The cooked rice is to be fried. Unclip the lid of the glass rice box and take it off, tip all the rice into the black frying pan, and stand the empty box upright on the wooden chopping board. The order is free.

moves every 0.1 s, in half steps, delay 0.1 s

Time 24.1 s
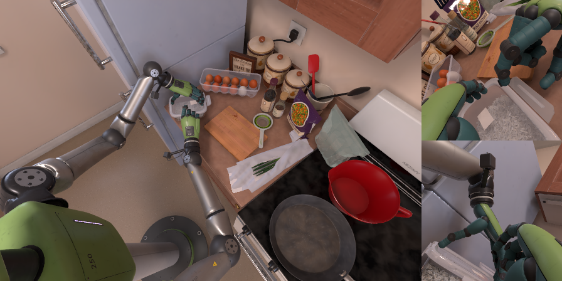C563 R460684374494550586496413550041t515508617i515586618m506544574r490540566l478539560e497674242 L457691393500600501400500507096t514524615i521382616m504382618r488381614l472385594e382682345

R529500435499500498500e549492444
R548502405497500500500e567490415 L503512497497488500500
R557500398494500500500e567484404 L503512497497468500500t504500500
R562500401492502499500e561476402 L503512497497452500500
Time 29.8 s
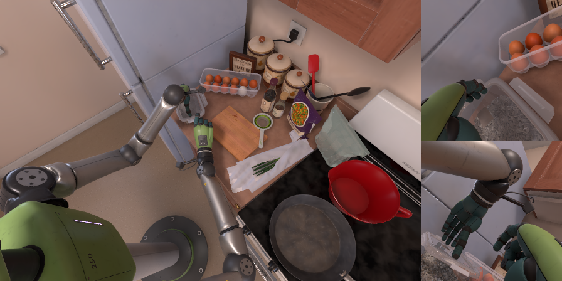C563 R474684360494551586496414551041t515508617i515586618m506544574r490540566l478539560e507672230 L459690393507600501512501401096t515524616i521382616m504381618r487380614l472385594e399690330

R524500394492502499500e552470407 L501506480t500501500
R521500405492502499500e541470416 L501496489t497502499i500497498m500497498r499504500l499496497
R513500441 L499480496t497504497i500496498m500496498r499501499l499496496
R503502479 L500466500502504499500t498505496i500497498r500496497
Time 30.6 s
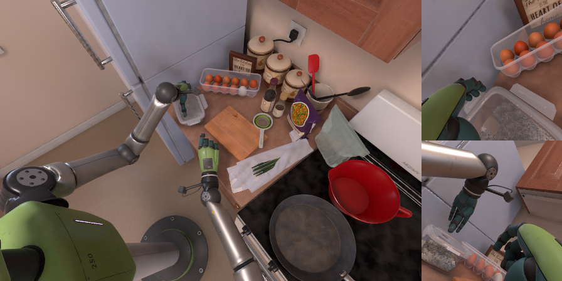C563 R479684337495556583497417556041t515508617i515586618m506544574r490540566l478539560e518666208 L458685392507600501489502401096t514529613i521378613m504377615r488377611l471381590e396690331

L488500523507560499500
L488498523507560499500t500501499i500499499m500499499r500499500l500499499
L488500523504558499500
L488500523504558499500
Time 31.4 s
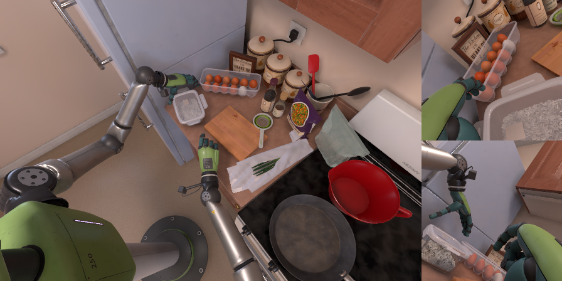C563 R479684337495556583497417556041t515508617i515586618m506544574r490540566l478539560e518665208 L454685403508600504415509449096t515531612i521376612m504376613r488376610l471380589e378686342

L492500515503534500500
L498498504502512499500
L500500500
hold
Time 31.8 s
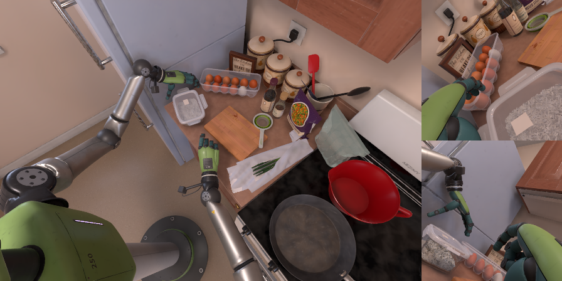C563 R479684337495556583497417556041t515508617i515586618m506544574r490540566l478539560e518665208 L453685405510599504406511468096t515531612i521376612m504376613r488375609l471380589e376682345

hold
hold
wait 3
L501514502t500498501i500501500m500501500r500501501l500500501
L504528502t500494503i500503502m500502501r500502502l500502502
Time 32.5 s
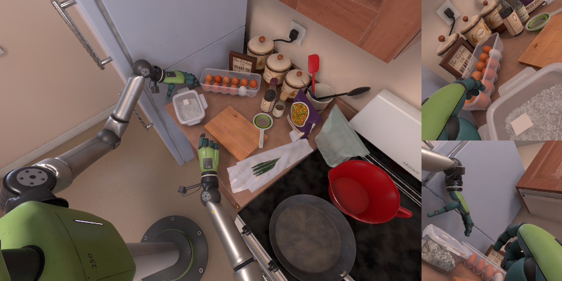C563 R479684337495556583497417556041t515508617i515586618m506544574r490540566l478539560e518665208 L453686405510599504406511467096t515531612i521376612m504376613r488375609l471380589e376683345

L504532502500498500500t500498500i499500500m499500500
L501530502t500495502i500502501m500501500r500503502l501502502
L500528500t500501500i500500501m500501502r500502501
L500526500t500501499i501500500m500500501r500504503l500501501
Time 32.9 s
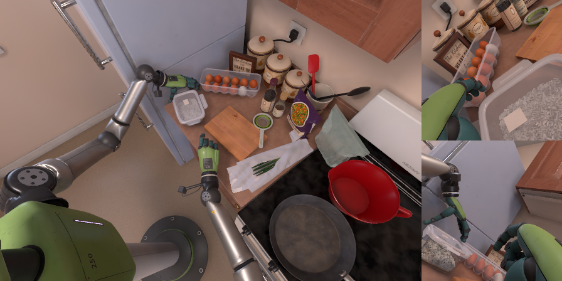C563 R479684337495556583497417556041t515508617i515586618m506544574r490540566l478539560e518665208 L453693406510599504406511467096t515527614i521378613m504377614r488378612l472383593e375685343

L500518500t500498501i500502501m500501500
Lm500501500r500503503l500502502
R500500500 Lt500495503
hold
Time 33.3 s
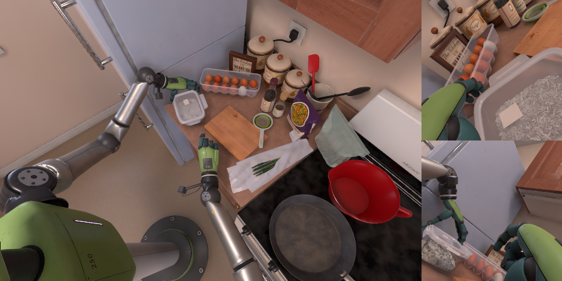C563 R479684337495556583497417556041t515508617i515586618m506544574r490540566l478539560e518665208 L453695405510599504406510466096t515528613i521380614m504378615r488382615l472385594e375686343

hold
hold
Lt500497502i500502502m500502501r500501501l500501501
Lr500502501l500502501
Lt500497502i500502502l500502502
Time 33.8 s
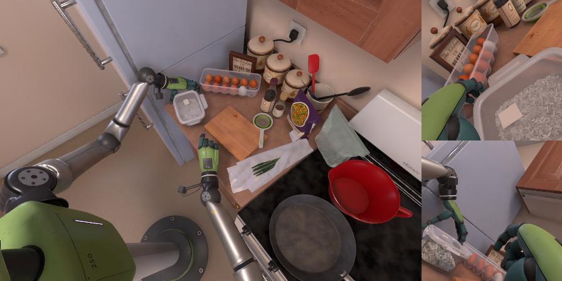C563 R479684337495556583497417556041t515508617i515586618m506544574r490540566l478539560e518665208 L453695405510599504406510467096t515525615i521381615m504379615r488382616l472386595e375686342

Lt501496502i500502502m500502502r500502501l500502502
Li500502502m500502502r500502501
Lt501496502i500503501m500503502r500502502l500502502
Lt501496502i500503502m500503502r500503502l500502502
Lt501496502i500503502
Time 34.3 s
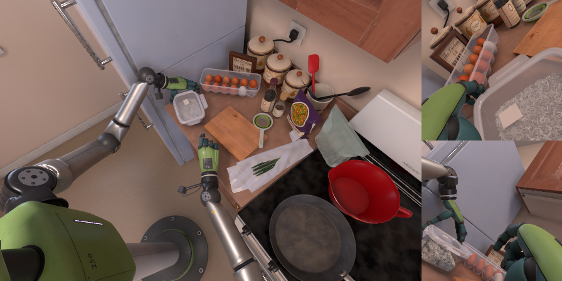C563 R479684337495556583497417556041t515508617i515586618m506544574r490540566l478539560e518665208 L453695406510599504406510467096t514522617i521384617m504382618r488385617l472389597e375686342

Ll500502501
Lt501497502i500504502m500502501r500502501l500501501
Lt502497501i500505502m500502501r500502501l500501501
Lm500502501
Lt502496501m500502501r499502501
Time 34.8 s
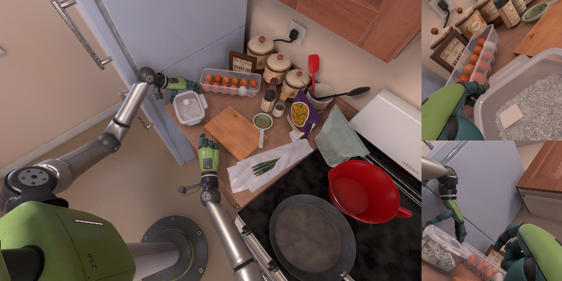C563 R479684337495556583497417556041t515508617i515586618m506544574r490540566l478539560e518665208 L453695406510599504406511467096t514519619i521384618m504386620r488389619l472392600e375686343

Li500505502
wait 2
L492504497500482500500t502497502i499506503
L482504492500462500500
L478504487500454500500t503495502i498508503m500502501l500501500
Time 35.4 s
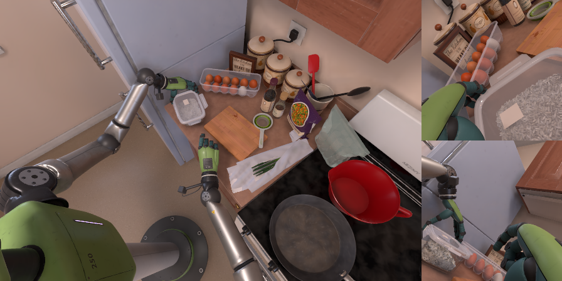C563 R479684337495556583497417556041t515508617i515586618m506544574r490540566l478539560e518665208 L452695405510599505410511458096t513517619i522384618m504387620r487390620l472392600e374687342

R500500500 L481504487498454501500t503493502i498511504m500504501r500501501l500502501
L483504486498454501500t503492503i498512505m500505502
L484506485500454500500t502492502i499513505
L484506482500454500500i499514505
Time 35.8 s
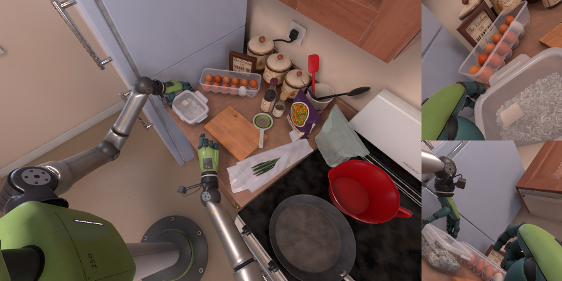C563 R479684337495556583497417556041t515508617i515586618m506544574r490540566l478539560e518665208 L448695403508599507428511431096t515516620i521384618m504387621r487391621l472394601e372692336

R497500503 L484506482498454501500t501493502i499511504
R482502521502500499500 L489506481498454501500t501498501i498510504m500503501
R463504540503498500500e483512547 L490508479500454503500t501500500i498509504
R454504548503498500500e476514558 L490508479500452503500t501501500m500503501
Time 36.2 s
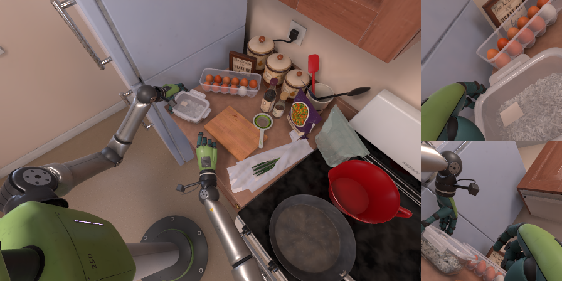C563 R476684340495555583497417555041t515508617i515586618m506544574r490540566l478539560e517666210 L445695399505599509455511411096t515515621i521383618m504386621r487391621l472394601e375696331

R453504549503500500500e473516558 L492508478498452501500t501501500i499508504m500502501
R451506548504500502500e469518556 L496506477500454500500t501502499i499508503
R453506549506500500500e467518553 L497508479498456501500i499507503m500501500
R454504548 L499508487498472501500t501501500
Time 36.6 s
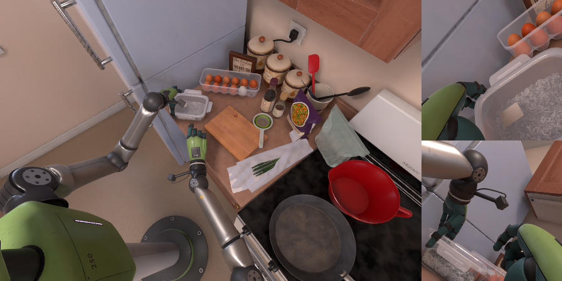C563 R466685351494553585497415553041t515508617i515586618m506544574r490540566l478539560e512669222 L443695395502599511487511401096t514518619i521384618m504387622r487391621l472394601e381699326

R454504548503500500500 L499506496
R454504548503498500500e460514548 L499506498t502496502i499509504m500502501
R456504544503498500500e463510546 Lt502493502
R474502525503500500500e476506527 Lt502496501i499508503m500502500
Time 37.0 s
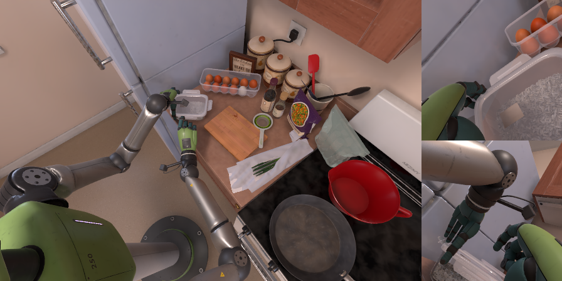C563 R455686363493551586496414550041t515508617i515586618m506544574r490540566l478539560e502673236 L443695394501599511495511401096t514517620i521383618m504387622r487391621l472394601e384699325

R492502509 Lt502499500i499507503m500501500
Lt502501500
R500500500
R501502507 Lt502497501i498510504m500503501
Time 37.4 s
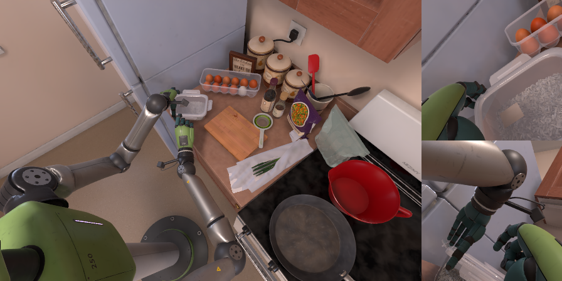C563 R454686364493550586496413550041t515508617i515586618m506544574r490540566l478539560e500674237 L443695394501599511495511401096t514518619i521383618m504387622r487391621l472394601e384699325

R507518544 Lt502497501i498508503
R513530582e448508553 Lt502498501i498507503m500502501
R510526581 Lt501500500m500501500
R506510559
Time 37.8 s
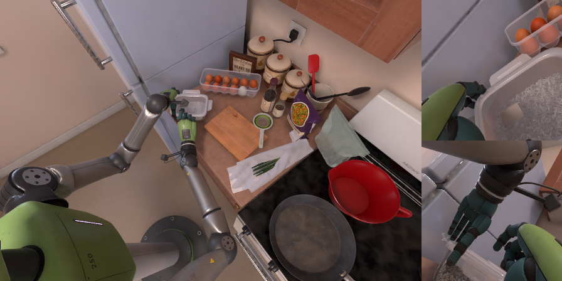C563 R455690376493550586496413550041t515508617i515586618m506544574r490540566l478539560e494675243 L443695394501599511495511401096t515518619i521384619m504388622r487391621l472394601e384699325

R503504540 Li499506503
R502500530
R502492517 Li499508503
R502486506 Lt501498501i499507503
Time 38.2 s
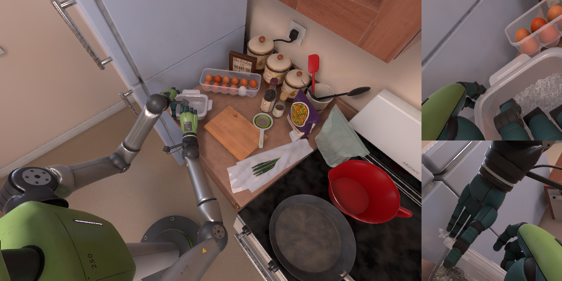C563 R456691384493550586496413550043t515507617i515586618m506544574r490540566l478539560e488673251 L443695394501599511495511401096t515518619i520383618m504388622r487391621l472394601e384699325

R500484500t500502500 Lt500499501
R500484497 Lt499498501i500507503m500502501
R501486492t500503500
R498486486t500504499 Lt499499500i500507503m501501500
